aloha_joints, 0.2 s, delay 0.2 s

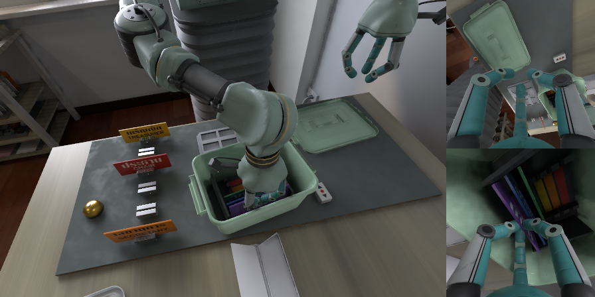R joints 81 6 -93 44 -121 93 64, 643 -64 92, 2 3 -100, -61 79 1, 3, tips 0 -9 145, 10 6 146, -7 3 145. L joints 85 42 -72 103 -139 133 18, 495 223 261, 0 0 -100, 99 12 0, 23, tips 0 20 146, 17 -10 146, -17 -10 146. Torso joints 367. Base. Camera 863 -173 554, -64 10 -76, 24 97 -7
[1.488, 0.734, -1.255, 1.802, -2.434, 2.321, 0.319, 0.17, 0.000, 0.020, 0.146, 0.017, -0.010, 0.146, -0.017, -0.010, 0.146, 1.407, 0.100, -1.629, 0.775, -2.109, 1.624, 1.114, 0.02, 0.000, -0.009, 0.145, 0.010, 0.006, 0.146, -0.007, 0.003, 0.145, 0.367, 0.000, 0.000, 0.000]

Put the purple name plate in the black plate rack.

[1.488, 0.734, -1.255, 1.802, -2.434, 2.321, 0.319, 0.16, 0.000, 0.020, 0.146, 0.017, -0.010, 0.146, -0.017, -0.010, 0.146, 1.403, 0.099, -1.629, 0.774, -2.111, 1.619, 1.116, 0.01, 0.000, -0.010, 0.146, 0.008, 0.004, 0.145, -0.007, 0.005, 0.145, 0.367, 0.000, 0.000, 0.000]
